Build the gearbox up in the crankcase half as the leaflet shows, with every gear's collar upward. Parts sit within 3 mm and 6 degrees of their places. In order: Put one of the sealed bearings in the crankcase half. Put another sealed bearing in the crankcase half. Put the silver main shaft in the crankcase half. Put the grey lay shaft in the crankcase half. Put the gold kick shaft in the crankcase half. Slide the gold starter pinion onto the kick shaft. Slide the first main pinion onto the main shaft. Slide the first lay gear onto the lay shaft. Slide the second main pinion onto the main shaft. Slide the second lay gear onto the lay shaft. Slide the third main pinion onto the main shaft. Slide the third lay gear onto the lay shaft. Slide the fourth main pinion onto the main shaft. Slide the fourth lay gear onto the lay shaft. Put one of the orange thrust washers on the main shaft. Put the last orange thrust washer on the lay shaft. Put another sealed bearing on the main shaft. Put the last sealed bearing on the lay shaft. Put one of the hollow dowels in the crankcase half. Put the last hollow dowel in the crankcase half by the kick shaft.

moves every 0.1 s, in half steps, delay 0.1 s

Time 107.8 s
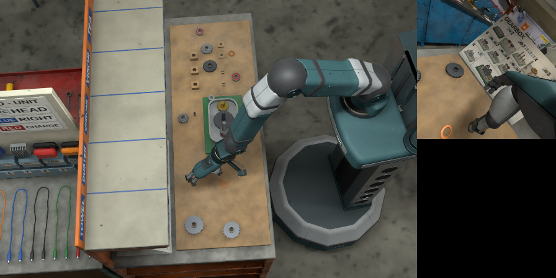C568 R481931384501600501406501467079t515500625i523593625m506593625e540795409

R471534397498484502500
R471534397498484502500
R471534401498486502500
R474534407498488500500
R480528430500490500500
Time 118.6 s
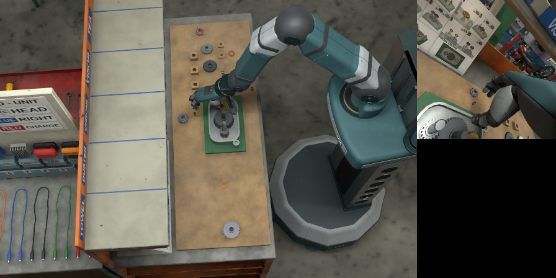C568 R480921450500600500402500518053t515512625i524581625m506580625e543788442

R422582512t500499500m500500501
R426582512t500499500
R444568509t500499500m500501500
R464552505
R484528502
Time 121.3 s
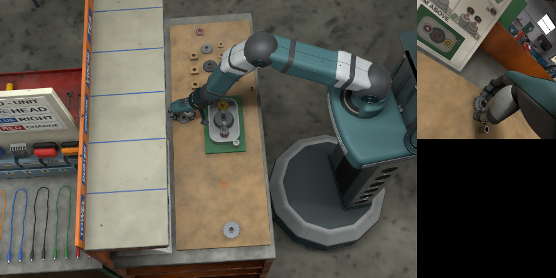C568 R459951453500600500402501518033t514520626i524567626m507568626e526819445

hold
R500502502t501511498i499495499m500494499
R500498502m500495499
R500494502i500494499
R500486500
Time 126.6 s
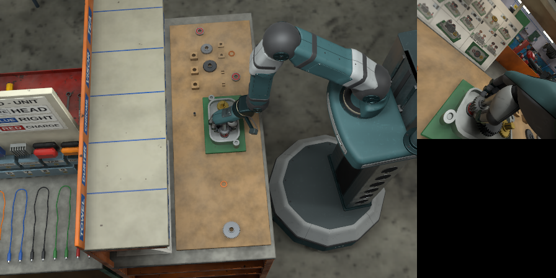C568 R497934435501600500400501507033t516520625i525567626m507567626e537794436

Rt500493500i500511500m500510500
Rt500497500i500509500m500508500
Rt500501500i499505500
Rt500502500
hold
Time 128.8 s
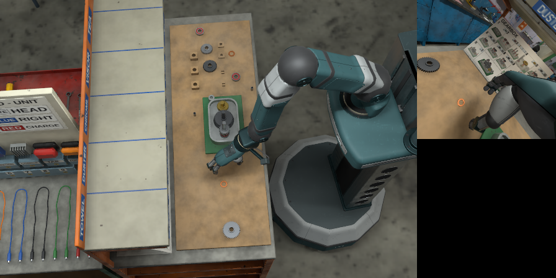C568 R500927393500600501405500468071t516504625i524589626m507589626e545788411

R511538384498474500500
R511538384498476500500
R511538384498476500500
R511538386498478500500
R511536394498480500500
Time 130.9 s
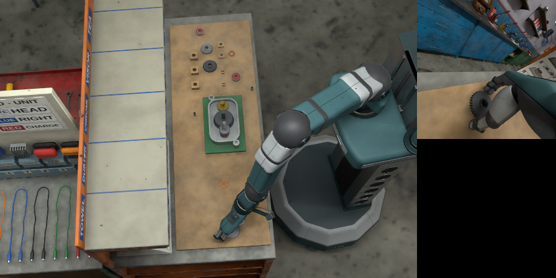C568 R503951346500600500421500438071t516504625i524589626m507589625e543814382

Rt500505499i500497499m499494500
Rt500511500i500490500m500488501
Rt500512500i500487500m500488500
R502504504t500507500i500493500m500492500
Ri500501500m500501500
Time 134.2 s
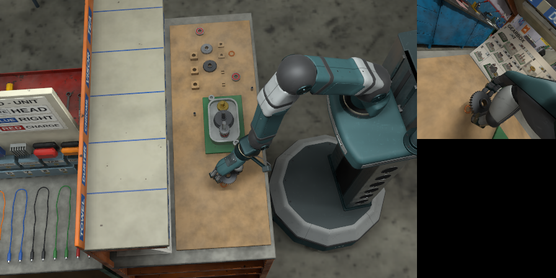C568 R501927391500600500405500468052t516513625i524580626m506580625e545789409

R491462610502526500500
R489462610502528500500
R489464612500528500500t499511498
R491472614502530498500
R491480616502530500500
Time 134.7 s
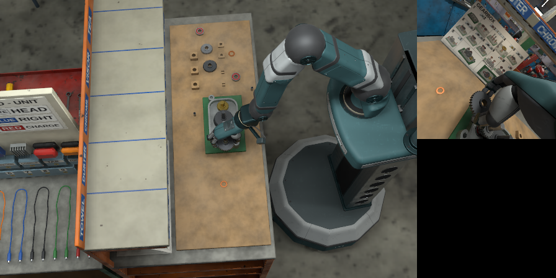C568 R499918418500600499400500492052t516513624i524580626m506580625e550781425

R491488614502528500500
R491494608502526500500
R492504590502522500500
R494512570500516500500
R497520544500510500500
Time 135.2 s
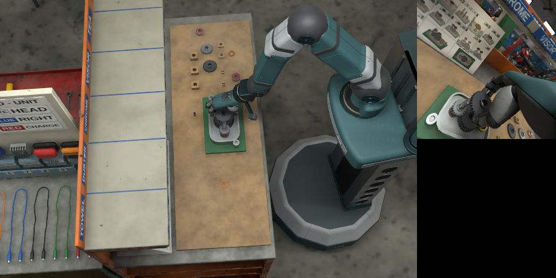C568 R497916442500600500401500514052t515513624i524579626m506580625e552779438

R499524524
R500518510t502511499
R500506504500500500500
hold
hold
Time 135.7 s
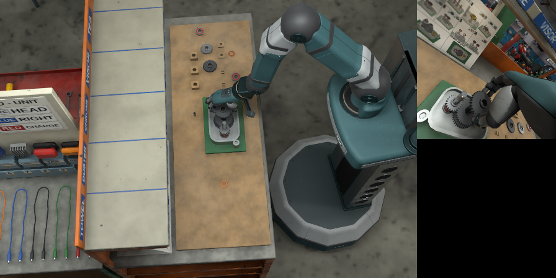C568 R497920447500600500402500518052t516513624i524579626m506580625e548782441

hold
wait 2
R500504500
R500510500
R500512500
R500510502
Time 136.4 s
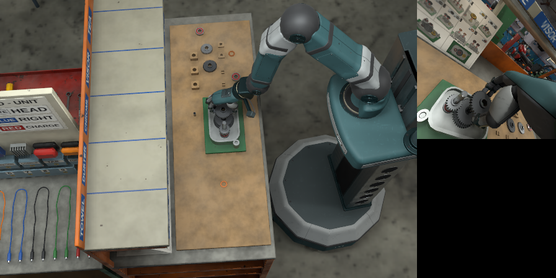C568 R497921447500600500402500518052t516513624i524579626m506580625e548783442

R502510502
R502510500500500500500
Rt500511499i499494499
hold
hold
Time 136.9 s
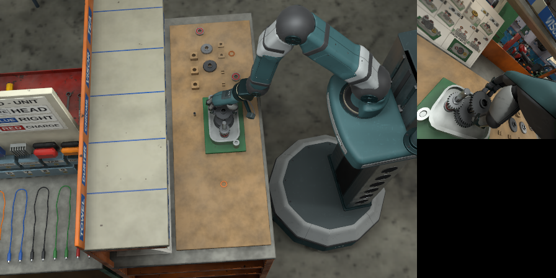C568 R497924447500600500402500518052t516513624i524579626m506580625e546785442

R500508500
R500520500
R500536500
R500542500
R500538500
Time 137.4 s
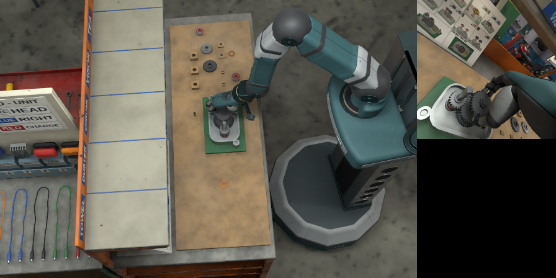C568 R497928447500600500402500518052t516513624i524579625m506580625e543789442

R502528500t500508500i499496500m500496500
R502516500t500503500i500499500m500499500
Rt500499500i500501500m500501500
Rt500497500i500503500m500503500
R500498500t500495500i500505500m500505500
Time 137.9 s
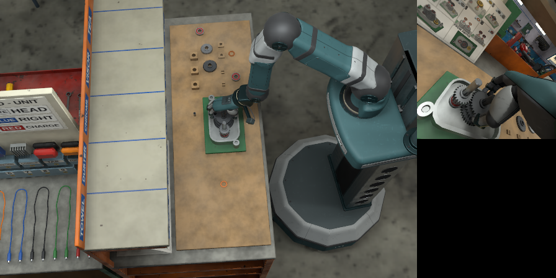C568 R497935447500600500402500518054t516512624i524580625m506581625e538795443

Rt500493500i500508500m500507500
Rt499495500i500505500m500505500
Rt499498500
hold
hold
R500482500
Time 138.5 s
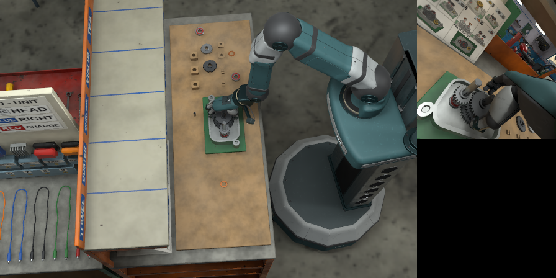C568 R497934447500600500402500518068t515505624i524588625m506588625e538794443

R500460500t500505500i500495500m500495500
R500434502i500498500m500498500
R500424508500502500500i500496500m500496500
R493440528500506500500t500504500
R487470552500512500500t499500500i500499500m500499500
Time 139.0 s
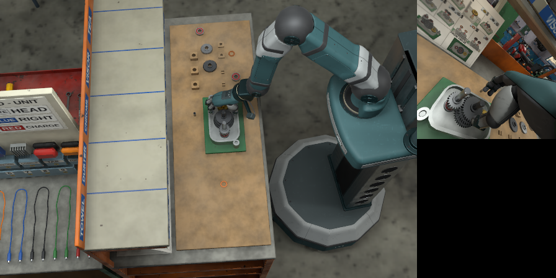C568 R497923447500600500402500518060t515510624i524585625m506585625e546785442

R482500578500518500500t500504500i500498500m500498500
R478520595500522500500t500499500i500499500m500499500
R479530603500522500500
R479532607500522500500t500499500
R479532607502520500500
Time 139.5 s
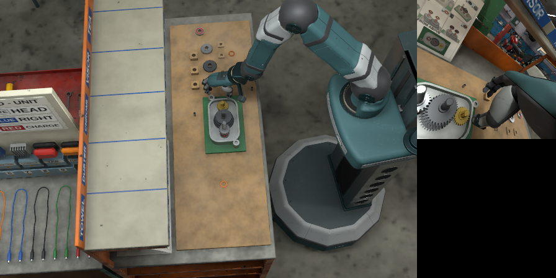C568 R493923466500600500406500533057t515511624i524582625m506583626e547786451

R479532607502520500500
R481532607502518500500
R481532607502518500500
R481532605502516500500
R479532605500516502500
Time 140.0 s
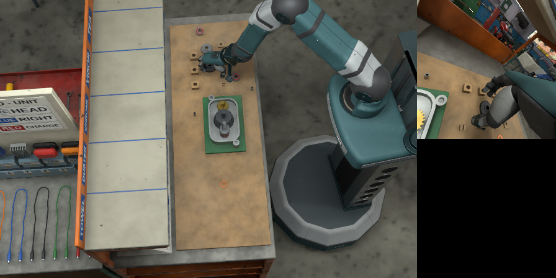C568 R488931493501600500413501549057t515511624i524582625m506583626e544797465

R479532605500516502500
R481532605502514502500
R483530602502512500500
R482530594500512500500
R486526570500510502500
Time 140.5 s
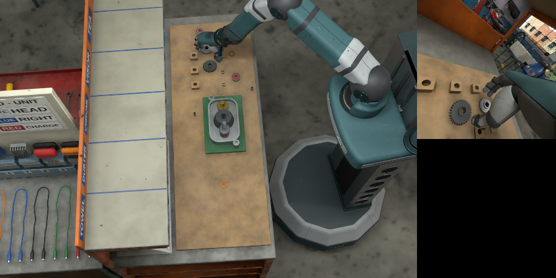C568 R482939519501600500420501560057t515511624i524582625m506583626e543810478

R493522544
R499512520
R500504506502500500500
hold
hold
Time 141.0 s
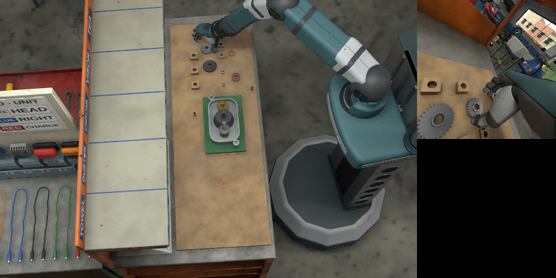C568 R480944529500600500423500563057t515511624i524582625m506583626e543818482

hold
R500512500
R502526500
R502534500
R500532500
R500524498
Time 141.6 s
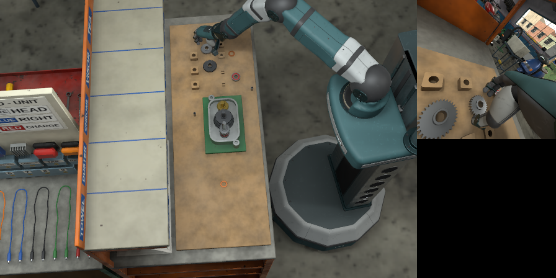C568 R481949529500600500423500563057t515511624i524582625m506583626e543822483

R500514500
R500506500
hold
hold
Rt500512500i500488500m500488500
hold
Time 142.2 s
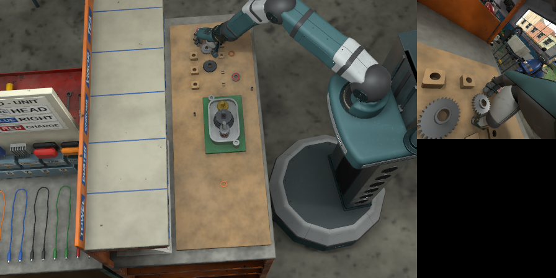C568 R481951529500600500423500563056t515511624i524582625m506582625e542824484

Rt500512500i500488500m500488500
Rt500509500
Rt500502499i500499499m500499499
R500504500t501506499i499498499m500498499
Rt501507498i499497499m500497498
R500502500t501509499i499495500m500496499
R500500500
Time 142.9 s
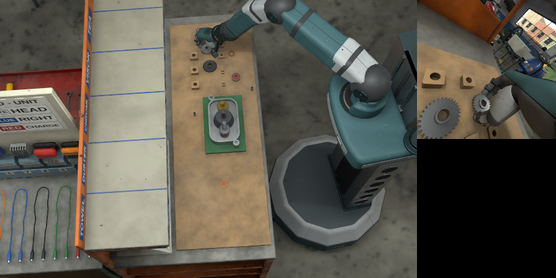C568 R481951529500600500423500563039t515518624i524572625m507572625e542824484

R500496500
R500490500
R500482500
R502478500
R502480500
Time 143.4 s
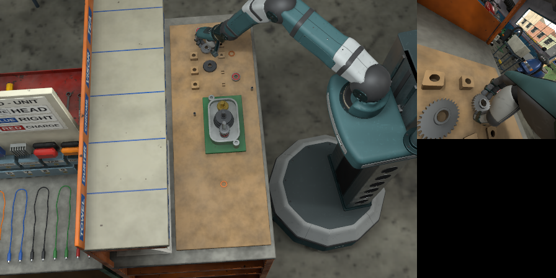C568 R481949529500600500423500563039t515518624i524572626m507572625e542823483

R500486500
hold
hold
R500498500
hold
R500492498
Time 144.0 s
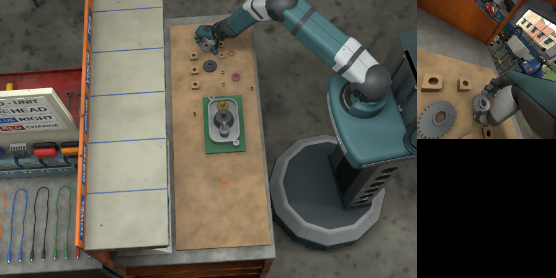C568 R481947529500600500423500563039t515518624i524572626m507572625e543820483

R502482492500500500500
R505474476500498500500
R509474452500494500500
R514472428500490500500
R518468408500488500500
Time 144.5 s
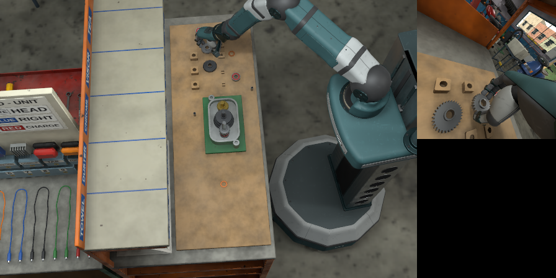C568 R482942523500600500421500561039t515518624i524572626m507572625e543815481

R519464397500486500500
R521464391500484498500
R521464391498484498500
R519464389498484498500
R519464389498482500500
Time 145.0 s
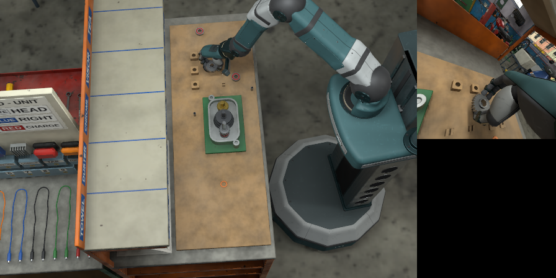C568 R487933497500600500414500550039t515518624i524572626m507572625e544800469

R519464387500480500500
R519464387500480500500
R519464389498478498500
R519464389498478498500
R519462387498476500500
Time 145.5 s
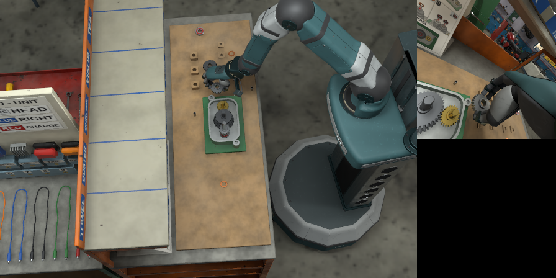C568 R492923469500600501406500534039t515518624i524572626m507572625e546788454

R519464387498476500500
R519468387498474500500
R517476396498476498500t500508499
R516484410498478498500
R510496432498484500500
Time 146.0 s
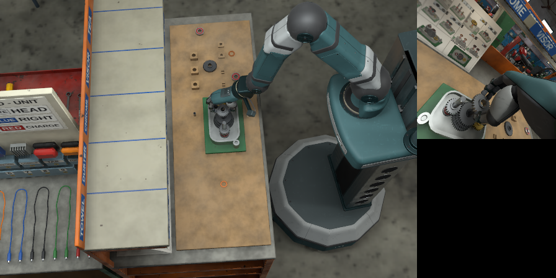C568 R497916443500600500401500514039t515518624i524572626m507572625e552779440

R507506456500490500500
R501508476500494500500
R500506488
hold
hold
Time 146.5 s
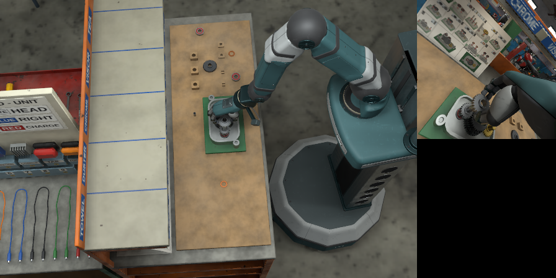C568 R498917435500600500400500506039t515518624i524572626m507572625e552779435

hold
R500498500
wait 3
R498506500
R496512502
R496512502
R498510500
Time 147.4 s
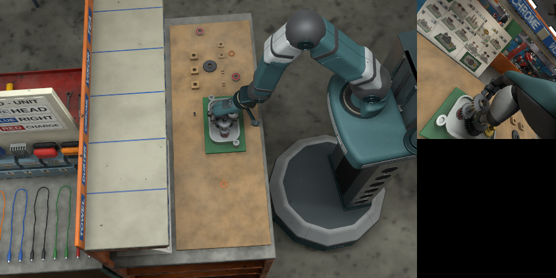C568 R498918435500600500400500506039t515518624i524572626m507572625e550780435

R502510500
R502510500
R500506500
hold
R500500500
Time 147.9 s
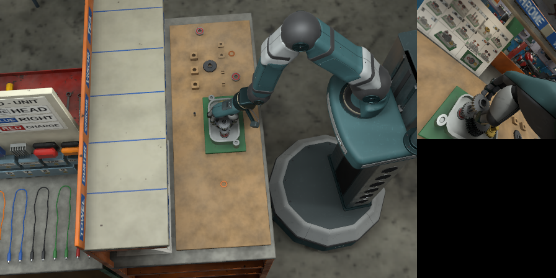C568 R498920435500600500400500507039t515518624i524572626m507572625e548782435

hold
R500502500
R500510500
R500520500
R500534500
R500542500
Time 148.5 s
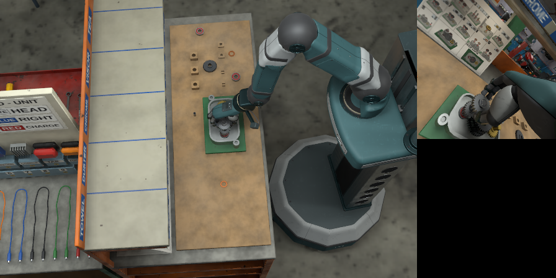C568 R498923435500600500400500507039t515518624i524572626m507572625e546784435

R500538500
R500528500t500506499i500497499m500497500
R500514500t500502500i500499500m500499500
Rt500499500i500501500m500501500
R500500500t500497500i500503500m500503500
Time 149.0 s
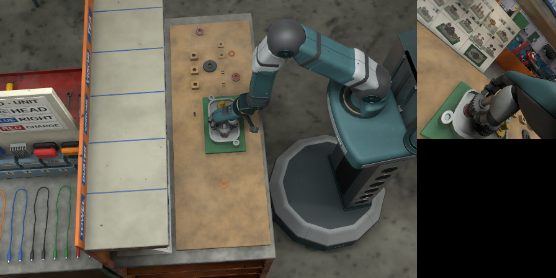C568 R497931435500600500400500507040t515518625i524572626m507572626e540791436

Rt500495500i500505500m500505500
Rt500493500i500509500m500508500
Rt500497500i500507500
hold
Ri500501500
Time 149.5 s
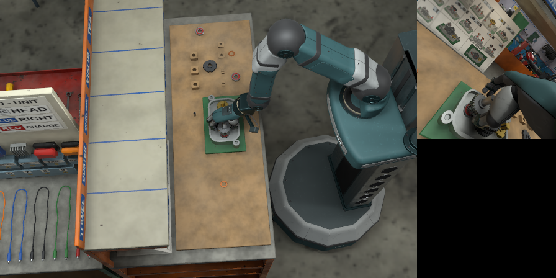C568 R498931435500600500400500507054t514512625i524581626m507580626e540791436

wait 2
R500478500
R500456500t501495500i500505500m500505500
R500432502500502500500
R500424508
R495444530500508500500t500498500
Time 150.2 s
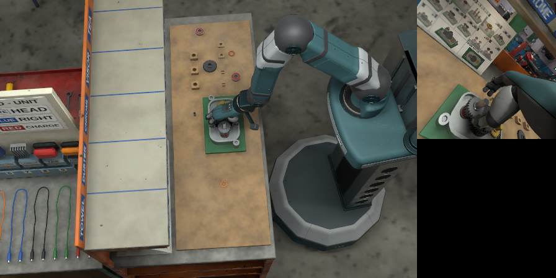C568 R497923435500600500400500507061t515509625i524585626m507584626e546784435

R489476556500514500500
R480508583500520498500
R479526601500524498500
R479536607500526500500
R479540609500524502500
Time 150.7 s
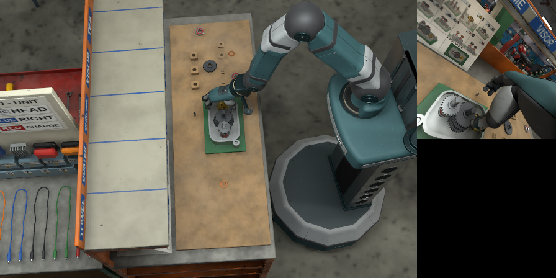C568 R494918450501600500402501520064t515507625i524586626m507586625e550781443

R479544609502522502500
R479544609502522500500
R481544609500520500500
R481544611502520500500
R481544609502518502500
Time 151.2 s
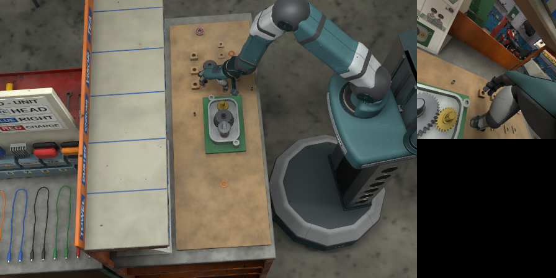C568 R489929477501600499408501540064t515507625i524586626m507586625e544793458

R481544609502518502500
R481544607500518500500
R483540600500516500500
R488536576502510502500
R493528548502506502500
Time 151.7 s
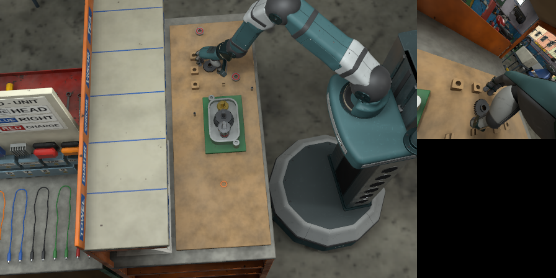C568 R484940503501600499416501554064t515507625i524586626m507586625e541807472

R499516524
hold
hold
hold
hold
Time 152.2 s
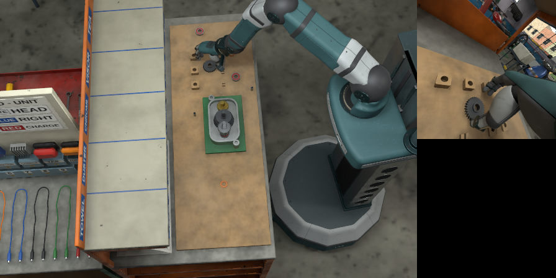C568 R483944510500600500417500556064t515507625i524586626m507586625e541812475

R500502502500500500500t500502500i500502500m500499500
R500504504t500506500i500499500m500497500
R500514502t500501500i500501500m500499500
R500524500t500505500i500498500m500497500
R500532500t500498500m500501500
R500532500
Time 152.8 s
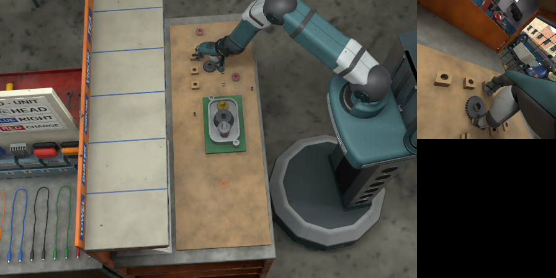C568 R483947510500600500417500556060t515510625i524587626m507584626e540814476

R500524500
R500514500
R500506500
Ri500500499
hold
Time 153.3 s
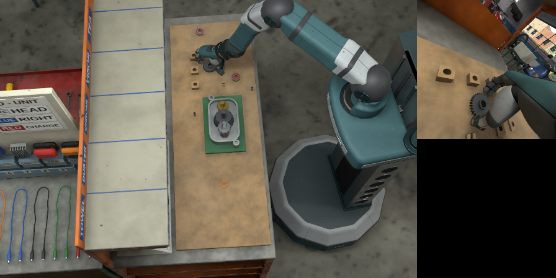C568 R483951510500600500417500556061t515509625i524585625m507584625e539818477

Rt500505500i500496500m500494500
Rt500511500i500488500m500488500
Ri500488500
Rt500500499i500497500m500501500
R500504500t500502500i500503500m500503500
Rt500506499i499502500m500502499
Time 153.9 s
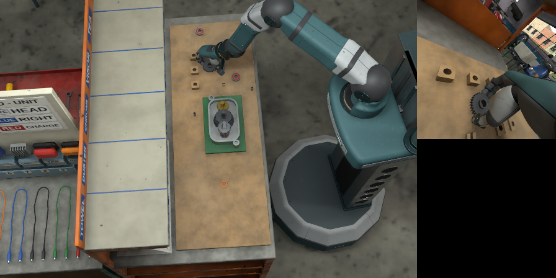C568 R483951510500600500417500556049t515512624i524575625m507577625e539818477

Rt501508500m500498499
R500502500t501511499i500496499m500495499
Rm500495500
R500498502i500495500
R500492502t500510499m500495500
R500484500i499495500
R500480500
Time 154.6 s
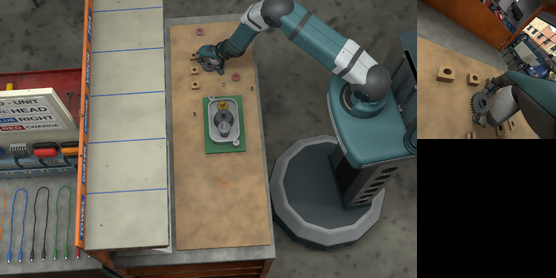C568 R483951510500600500417500556046t515515624i524576625m507576625e539818477

R500480500
R500482500
R500488500
hold
hold
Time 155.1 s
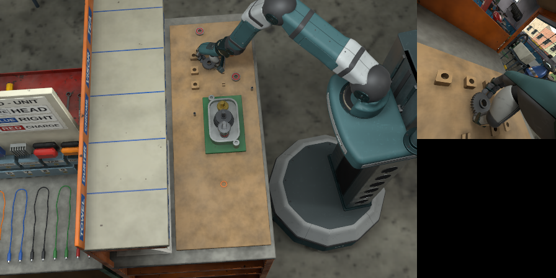C568 R483947510500600500417500556046t515515624i524576626m507576626e540814476

hold
R502488496
R504478490
R507470470500496500500
R511470450500492500500
R516464430500490500500
